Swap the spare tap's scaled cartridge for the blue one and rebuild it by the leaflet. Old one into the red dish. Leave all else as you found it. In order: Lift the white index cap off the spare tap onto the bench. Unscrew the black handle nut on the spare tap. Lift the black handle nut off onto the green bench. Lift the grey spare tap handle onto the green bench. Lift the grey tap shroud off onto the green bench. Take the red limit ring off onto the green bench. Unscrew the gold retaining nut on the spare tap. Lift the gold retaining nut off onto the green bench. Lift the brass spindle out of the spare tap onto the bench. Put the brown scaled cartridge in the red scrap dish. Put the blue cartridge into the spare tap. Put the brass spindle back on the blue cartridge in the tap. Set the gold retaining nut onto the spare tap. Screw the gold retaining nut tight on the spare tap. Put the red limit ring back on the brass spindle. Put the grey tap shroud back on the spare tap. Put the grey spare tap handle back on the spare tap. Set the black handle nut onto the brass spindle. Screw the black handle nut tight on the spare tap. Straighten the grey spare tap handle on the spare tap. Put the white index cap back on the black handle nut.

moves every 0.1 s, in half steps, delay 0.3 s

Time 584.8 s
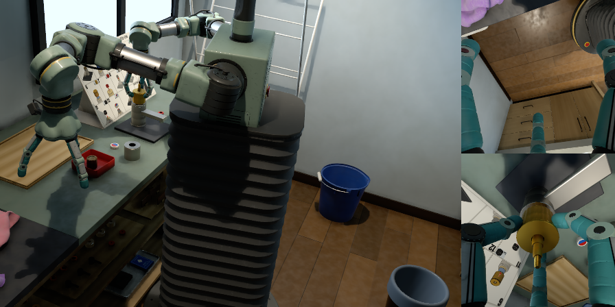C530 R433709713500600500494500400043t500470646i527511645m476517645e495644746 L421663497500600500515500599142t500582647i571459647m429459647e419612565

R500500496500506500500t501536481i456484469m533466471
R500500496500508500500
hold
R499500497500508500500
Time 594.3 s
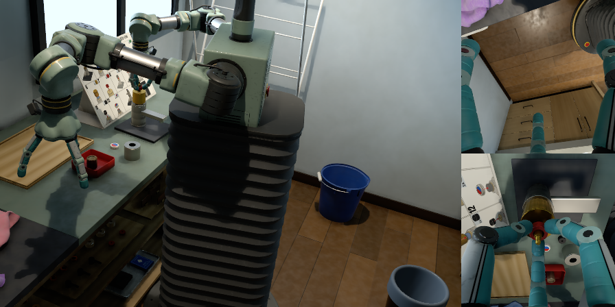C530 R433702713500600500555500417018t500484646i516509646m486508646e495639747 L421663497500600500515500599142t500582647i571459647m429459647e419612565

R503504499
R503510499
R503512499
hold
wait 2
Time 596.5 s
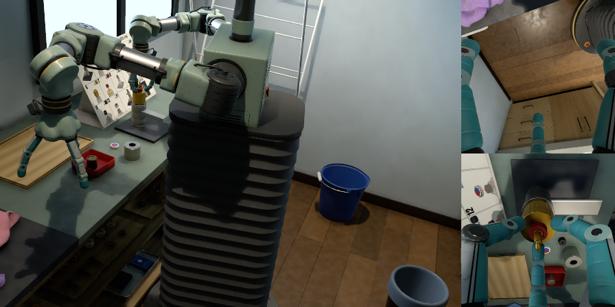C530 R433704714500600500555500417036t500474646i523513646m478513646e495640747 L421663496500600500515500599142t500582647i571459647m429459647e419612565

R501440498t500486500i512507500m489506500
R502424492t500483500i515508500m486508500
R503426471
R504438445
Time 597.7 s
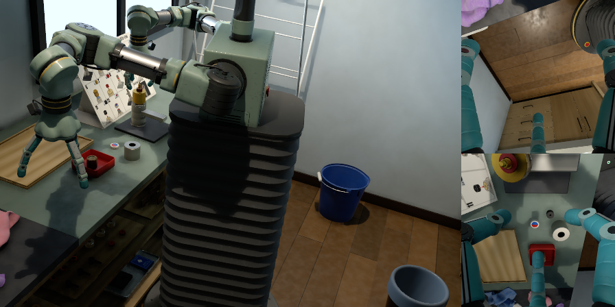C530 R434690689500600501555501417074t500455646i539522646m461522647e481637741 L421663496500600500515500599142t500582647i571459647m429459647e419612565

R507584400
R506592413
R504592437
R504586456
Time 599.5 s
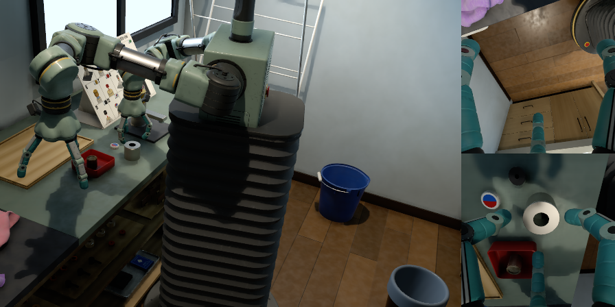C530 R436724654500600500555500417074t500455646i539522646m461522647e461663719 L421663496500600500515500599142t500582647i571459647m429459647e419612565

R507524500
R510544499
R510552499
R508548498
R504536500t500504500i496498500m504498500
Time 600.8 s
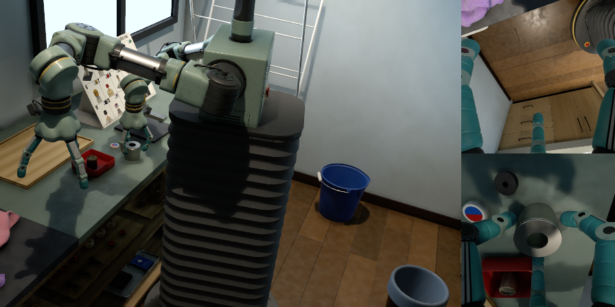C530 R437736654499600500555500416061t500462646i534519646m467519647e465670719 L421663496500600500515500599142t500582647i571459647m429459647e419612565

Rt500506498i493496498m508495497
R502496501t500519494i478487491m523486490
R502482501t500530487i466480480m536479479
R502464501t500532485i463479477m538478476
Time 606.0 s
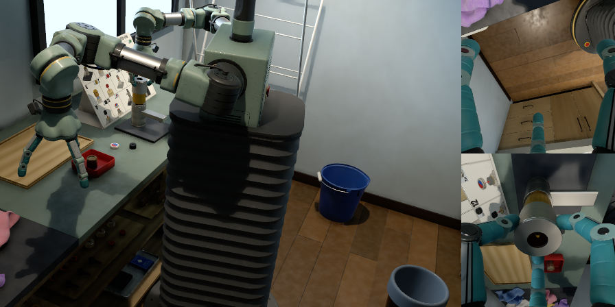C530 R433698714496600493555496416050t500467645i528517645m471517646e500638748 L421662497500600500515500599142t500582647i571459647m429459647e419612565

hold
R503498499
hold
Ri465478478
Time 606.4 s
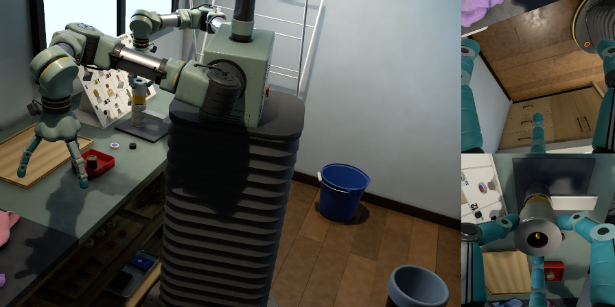C530 R433699713499600499555500417050t500467645i528517645m471517646e496638747 L421663496500600500515500599142t500582647i571459647m429459647e419612565

hold
hold
R503504495
R501512494
R501520494
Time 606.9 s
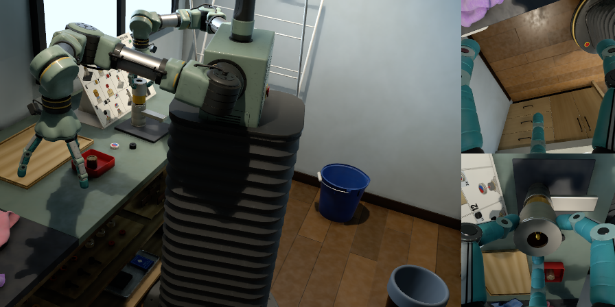C530 R433699714499600500555500417050t500467646i528517645m471517646e496638747 L421663496500600500515500599142t500582647i571459647m429459647e419612565

R500524496
R502524497
R500520496
R502516497
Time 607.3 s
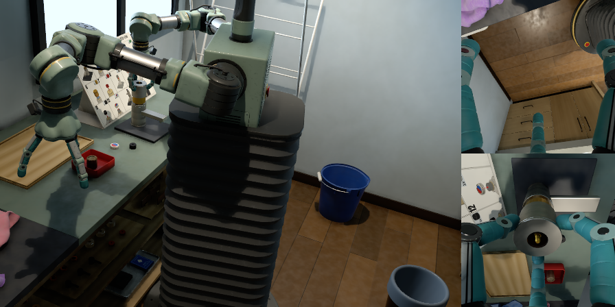C530 R433702713499600500555500417050t500467646i528516645m471517646e495639747 L421663497500600500515500599142t500582647i571459647m429459647e419612565

R502516497
R502516497
R501518498
R503524499
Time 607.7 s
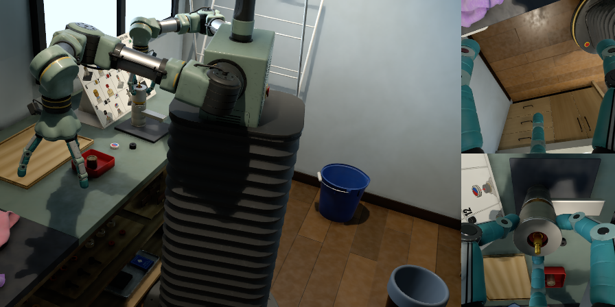C530 R433706713500600500555500417050t500467646i528516645m471517646e495641747 L421663497500600500515500599142t500582647i571459647m429459647e419612565

R502528501i465479479m538478476
R502530501
R502532501
R503532499499500497500
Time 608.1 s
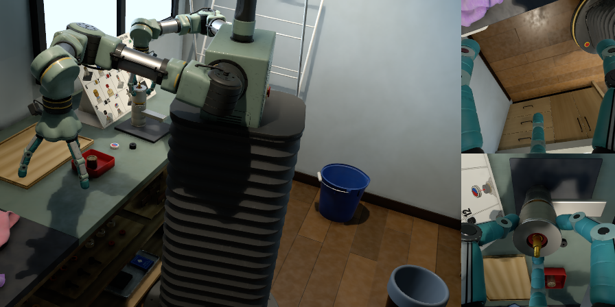C530 R433706713499600500555501417050t500466645i528516645m471517646e495642747 L422663496500600500515500599142t500582647i571459647m429459647e419612565

hold
R504530500
hold
hold
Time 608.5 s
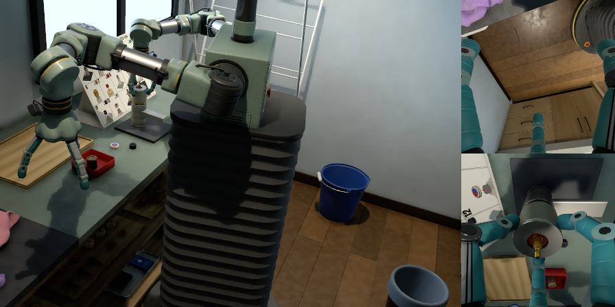C530 R433707713499600501555501416050t500467645i529516644m472518645e495642747 L422663496500600500515500599142t500582647i571459647m429459647e419613565

R504506500
R504488500
R505484499
R506484494502500501500
R507490492
R507496492
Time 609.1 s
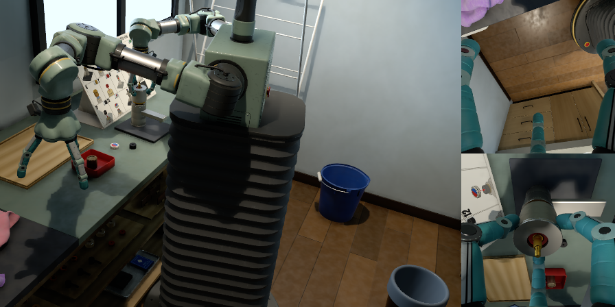C530 R433706713500600500555500417050t500467645i529516645m472518645e495642747 L421663496500600500515500599142t500582647i571459647m429459647e419613565

R505506496
R505510496
R503512499498500499500
R502508501497500498500
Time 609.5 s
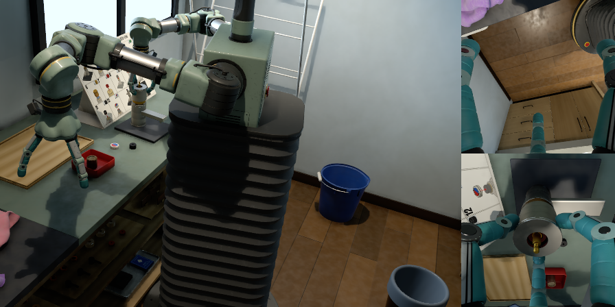C530 R433705713499600501555502417050t500466646i529515645m472517645e495641747 L422662497500600500515500599142t500582647i571459647m429459647e419612565

Ri463481479m536477478
hold
R502506501
hold
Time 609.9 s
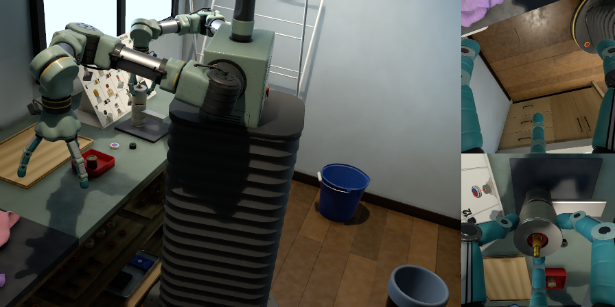C530 R433706713499600500555501416050t500467645i529516645m472518645e496642747 L422663496500600500515500599142t500582647i571459647m429459647e419612565

hold
hold
R503496499
R503488499
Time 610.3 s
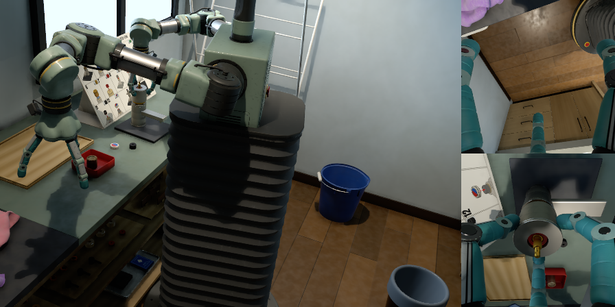C530 R433706713499600500555500417050t500467645i529516645m472518646e496642747 L421663496500600500515500599142t500582647i571459647m429459647e419612565

R501486498501500498500
R498486496501500498500
R498494496501500498500
R499500497
R499506497
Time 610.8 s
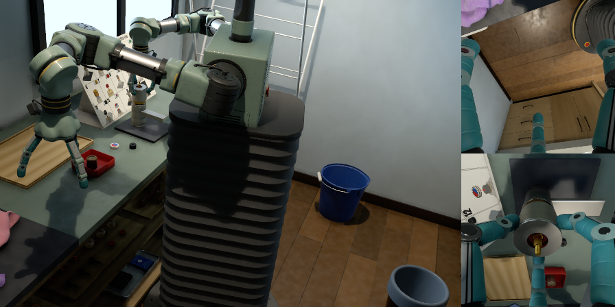C530 R433705713500600500555500416050t500467645i528516645m472517646e495641747 L421663497500600500515500599142t500582647i571459647m429459647e419612565

R501512498
R503510499
R504506500499500502500
hold
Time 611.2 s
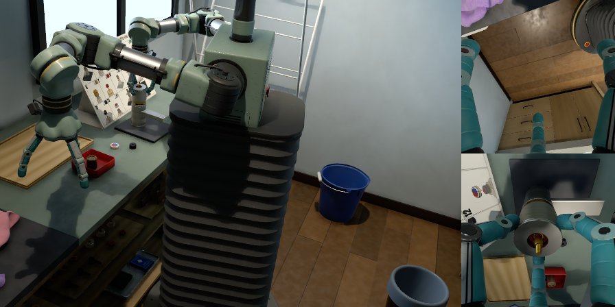C530 R433705713501600500555500416050t500467645i529516645m472517646e494641746 L422662496500600500515500599142t500582647i571459647m429459647e419612565

hold
R504506500
hold
Ri464479479m538478477
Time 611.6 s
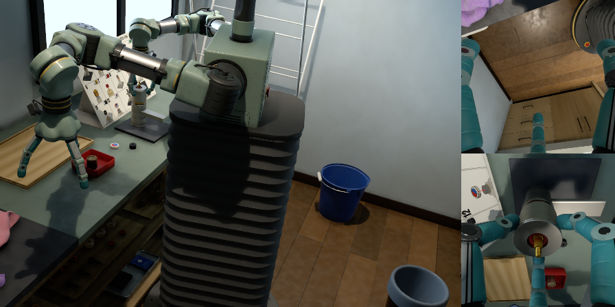C530 R433706713500600500555500416050t500467645i528516645m472517646e495642747 L421663496500600500515500599142t500582647i571459647m429459647e419612565

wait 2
R504496500
R505488499
R503486495504500500500e488486498
R501486494507500500500e484490496
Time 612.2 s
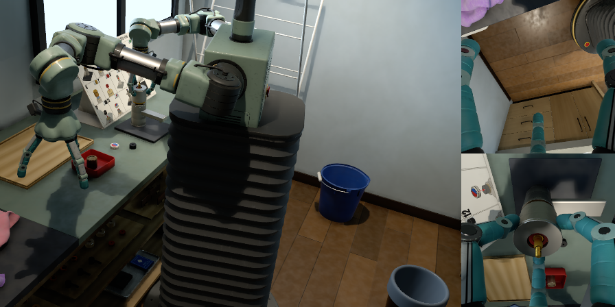C530 R433706713500600500555500416050t500467645i529516645m472518646e495642747 L421663496500600500515500599142t500582647i571459647m429459647e419612565

R501492491e481494494
R501500494
R501508494501500498500
R502512497
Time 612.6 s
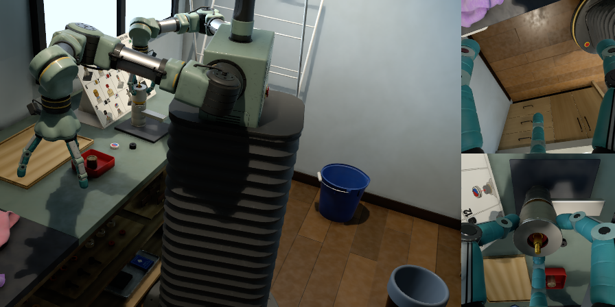C530 R433705713500600501555501416050t500467645i529516645m472518646e494640747 L421663497500600500515500599142t500582647i571459647m429459647e419612565

R503512499497500501500
R505510503494500503500i463480478m536477477
hold
hold
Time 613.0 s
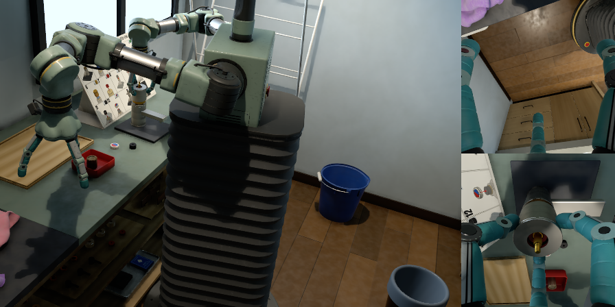C530 R433706713501600503555502416050t500466645i529515645m473518646e493640746 L422663497500600500515500599142t500582647i571459647m429459647e419612565

R504506500498500499500
hold
hold
hold
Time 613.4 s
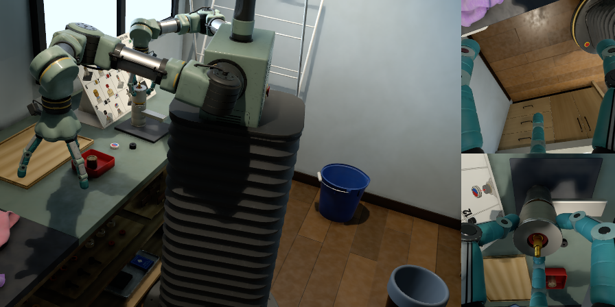C530 R433706713499600500555501416050t500467645i529516645m472518646e495641747 L422663496500600500515500599142t500582647i571459647m429459647e419612565

R504496500
R504488500
R507486500
R510488499499500502500
R510496499
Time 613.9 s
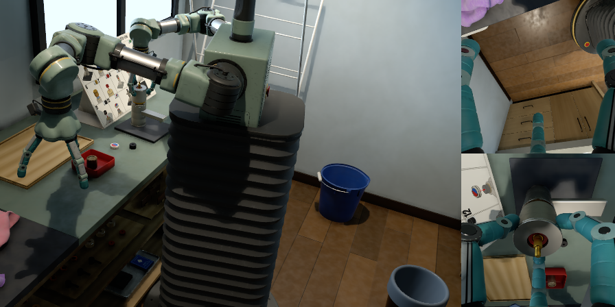C530 R433706713499600500555500416050t500467645i529516645m472518646e495641747 L421663496500600500515500599142t500582647i571459647m429459647e419612565

R508502498
R507506500
R505512499
R503512499501500498500
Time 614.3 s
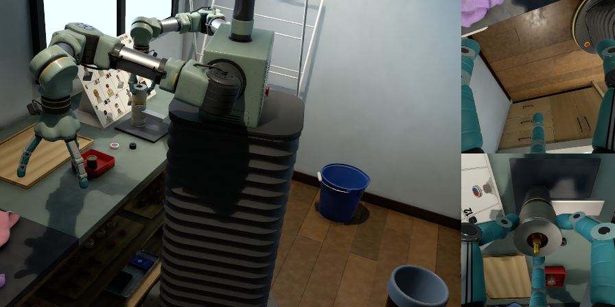C530 R433705713498600500555500416050t500466645i528516645m472517646e497640747 L421663497500600500515500599142t500582647i571459647m429459647e419612565

R501508498502500497500
R501506498
hold
hold
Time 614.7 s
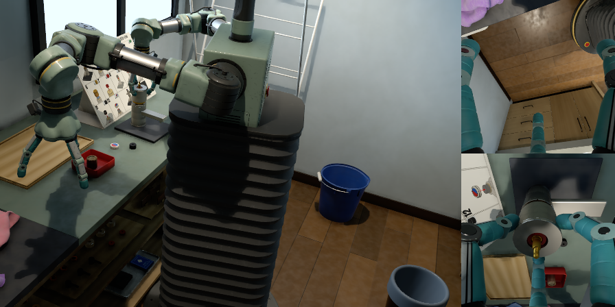C530 R433706713498600499555501416050t500467645i529516645m472517646e497641747 L421663496500600500515500599142t500582647i571459647m429459647e419612565

R503496499
R503488499
R501486503499500497500
R498488503
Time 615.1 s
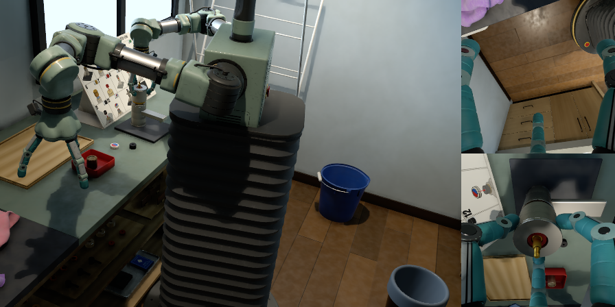C530 R433706713499600500555501416050t500467645i529516645m472518646e496641747 L421663496500600500515500599142t500582647i571459647m429459647e419612565

R498494503498500499500
R499500502
R501506503500500500500
R502510501
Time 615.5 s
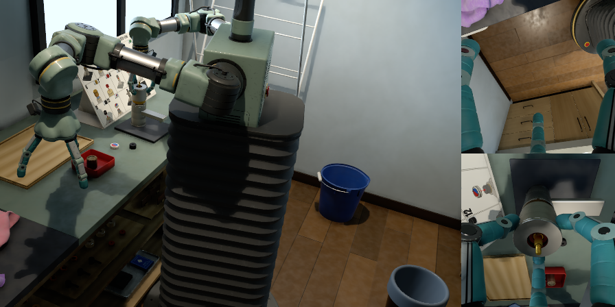C530 R433705714500600499555500417050t500467645i529516645m472518646e495640747 L421663496500600500515500599142t500582647i571459647m429459647e419612565

R503512499
R504508498502500501500
Rt500530487i463480478m536476477
R504506498502500501500
